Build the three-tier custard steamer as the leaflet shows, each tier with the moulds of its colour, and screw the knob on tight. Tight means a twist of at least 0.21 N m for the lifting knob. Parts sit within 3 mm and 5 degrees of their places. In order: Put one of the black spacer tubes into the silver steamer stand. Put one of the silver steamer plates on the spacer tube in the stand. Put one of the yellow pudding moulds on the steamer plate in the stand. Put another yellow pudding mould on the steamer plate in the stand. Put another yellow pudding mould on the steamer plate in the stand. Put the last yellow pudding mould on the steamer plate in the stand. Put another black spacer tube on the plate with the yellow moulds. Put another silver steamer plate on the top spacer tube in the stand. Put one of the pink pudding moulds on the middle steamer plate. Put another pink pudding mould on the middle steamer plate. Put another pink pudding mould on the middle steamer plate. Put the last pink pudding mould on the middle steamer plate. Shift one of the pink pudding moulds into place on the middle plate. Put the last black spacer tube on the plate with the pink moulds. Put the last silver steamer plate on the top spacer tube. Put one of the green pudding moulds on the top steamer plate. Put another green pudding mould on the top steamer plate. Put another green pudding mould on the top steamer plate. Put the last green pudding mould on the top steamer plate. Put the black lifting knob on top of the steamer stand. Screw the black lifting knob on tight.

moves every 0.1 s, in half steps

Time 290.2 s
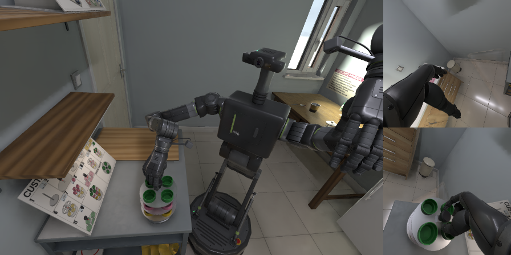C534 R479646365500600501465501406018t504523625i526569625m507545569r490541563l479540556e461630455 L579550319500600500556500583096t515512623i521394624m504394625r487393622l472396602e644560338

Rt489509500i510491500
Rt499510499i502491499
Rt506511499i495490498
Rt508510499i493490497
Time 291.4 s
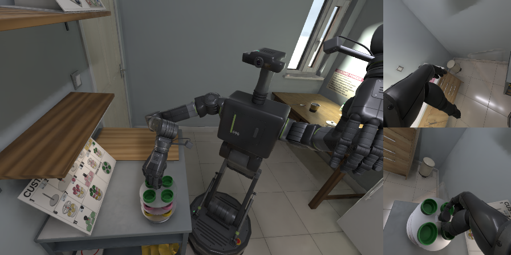C534 R479647365500600501465501406015t512526625i518566626m507545569r490541563l479540556e461630455 L579550319500600500556500583096t515512623i521394624m504394625r487393622l472396602e644560338

hold
Rt504499500i497502500
Rt503496500i499504500
Rt501496499i500504499
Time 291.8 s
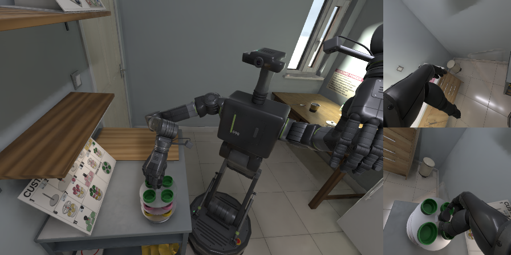C534 R479646366500600501465501406019t517523625i515569626m507545569r490541563l479540556e461630455 L579550319500600500556500583096t515512623i521394624m504394625r487393622l472396602e644560338

Rt494497499i506502499
Rt486501500i513499500
Rt482506500i517494500
Rt486509500i513492500
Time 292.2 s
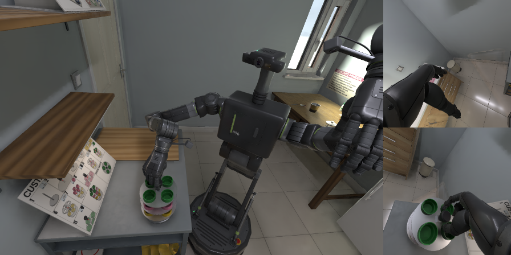C534 R479646365500600501465501406016t501524624i530567625m507545569r490541563l479540556e461630455 L579550319500600500556500583096t515512623i521394624m504394625r487393622l472396602e644560338

Rt494510500i505491499
Rt503511500i497490499
Rt508511499i494489498
Rt509506500i494492498
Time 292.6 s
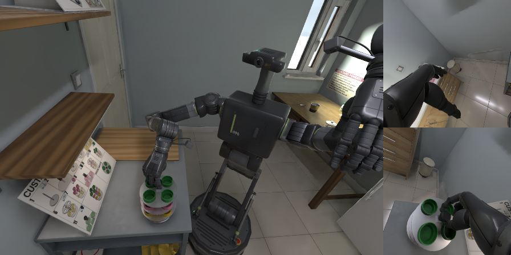C534 R479646365500600501465501406002t501534624i531559625m507545569r490541563l479540556e461630455 L579550319500600500556500583096t515512623i521394624m504394625r487393622l472396602e644560338

Ri495494498
Rt509503500i494495498
Rt510504499i493495497
Rt511504498i492495497
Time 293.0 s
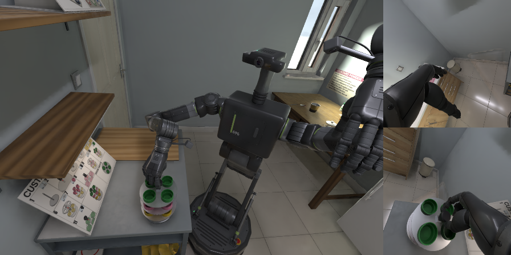C534 R479646365500600501465501406007t503531625i528562625m507545569r490541563l479540556e461630455 L579550319500600500556500583096t515512623i521394624m504394625r487393622l472396602e644560338

Rt512505498i492494497
Rt512507497i492493497
Rt511508498i493492498
Rt510510498
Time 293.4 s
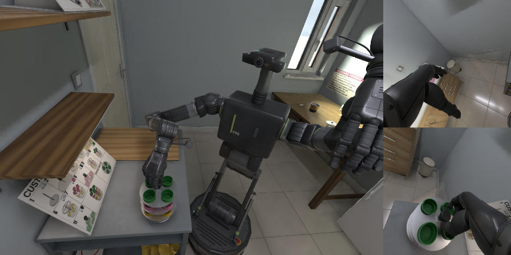C534 R479647365500600501465501406015t512526624i518566625m507545569r490541563l479540556e461630455 L579550319500600500556500583096t515512623i521394624m504394625r487393622l472396602e644560338

Rt505500500i497501500
Rt503497500i499503500
Rt502496500i499504500
Rt497497500i503503500
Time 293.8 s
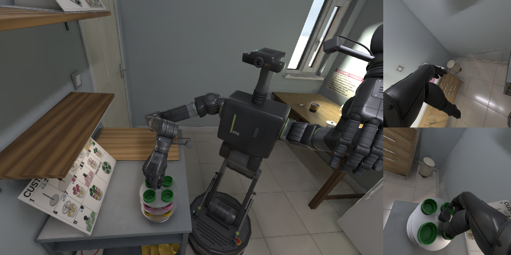C534 R479646365500600501465501406020t517522625i515570625m507545569r490541563l479540556e461630455 L579550319500600500556500583096t515512623i521394624m504394625r487393622l472396602e644560338

Rt489499500i510500500
Rt482504500i516495500
Rt483508500i516492500
Rt490510499i508492499
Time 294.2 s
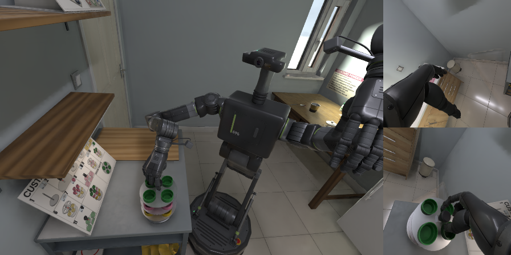C534 R479646365500600501465501406014t498526625i533565626m507545569r490541563l479540556e461630455 L579550319500600500556500583096t515512623i521394624m504394625r487393622l472396602e644560338

Rt500511499i500491498
Rt507511499i494490498
Rt509509499i494490498
Rt508504500i495493498
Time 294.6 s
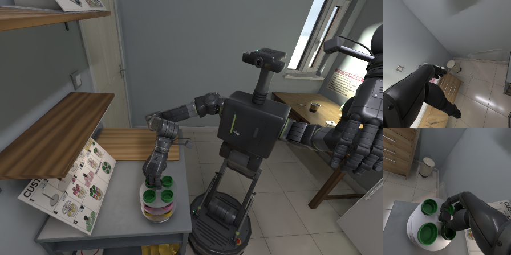C534 R479646365500600501465501406002t501534624i531559625m507545569r490541563l479540556e461630455 L579550319500600500556500583096t515512623i521394624m504394625r487393622l472396602e644560338

Rt508503500i495494498
Rt509503500i493495498
Rt510503499i492495498
Rt512504498i492494497
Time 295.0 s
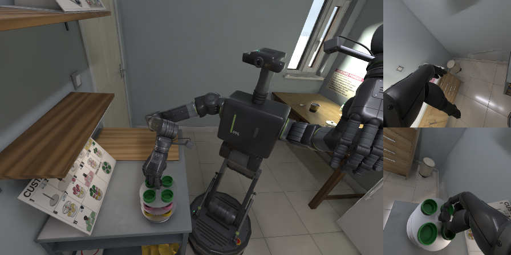C534 R479646365500600501465500406008t504530625i526563626m507545569r490541563l479540556e461630455 L579550319500600500556500583096t515512623i521394624m504394625r487393622l472396602e644560338

Rt512506498i492493497
Rt512508498i493492497
Rt511509497i495491497
Rt508510497
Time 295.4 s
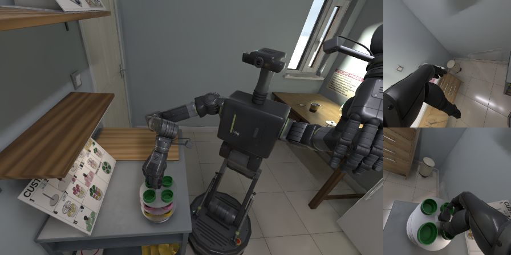C534 R479647366500600501465501406015t515525624i516566625m507545569r490541563l479540556e461630455 L579550319500600500556500583096t515512623i521394624m504394625r487393622l472396602e644560338

Rt504498500i498502500
Rt502495500i499505500
Rt499496500i500505500
Rt492498500i507502500
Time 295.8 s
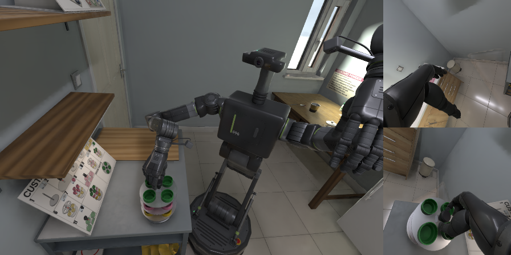C534 R479646366500600501465501406021t516521624i515571625m507545569r490541563l479540556e461630455 L579550319500600500556500583096t515512623i521394624m504394625r487393622l472396602e644560338

R501498502t485503500i514497500
Rt482508500i517493500
Rt487509500i511491500
Rt496510499i503491499
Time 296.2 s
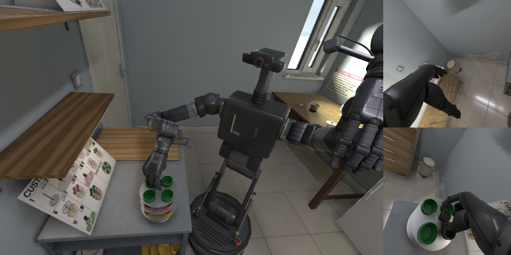C534 R479647365500600501465501406011t497528625i533563626m507545569r490541563l479540556e461630455 L579550319500600500556500583096t515512623i521394624m504394625r487393622l472396602e644560338

Rt505511499i496490498
Rt509511499i494490497
Rt508505500i494493498
Rt508503500
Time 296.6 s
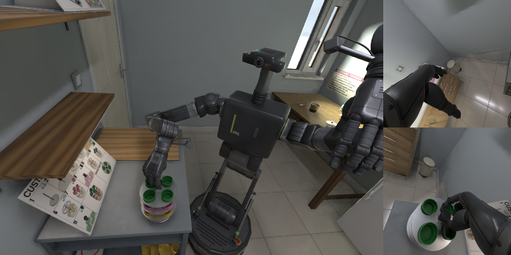C534 R479647365500600501465501406004t501534624i530560625m507545569r490541563l479540556e461630455 L579550319500600500556500583096t515512623i521394624m504394625r487393622l472396602e644560338

Rt509503500i494494498
Rt510503499i493494497
Rt511504498i492494497
Rt513505498i492494497
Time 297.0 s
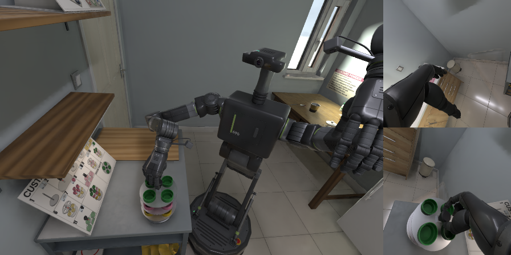C534 R479647365500600501465501406011t506528624i524564625m507545569r490541563l479540556e461630455 L579550319500600500556500583096t515512623i521394624m504394625r487393622l472396602e644560338

Rt512507498i492493497
Rt512509498i494491498
hold
Rt505499500i498501500
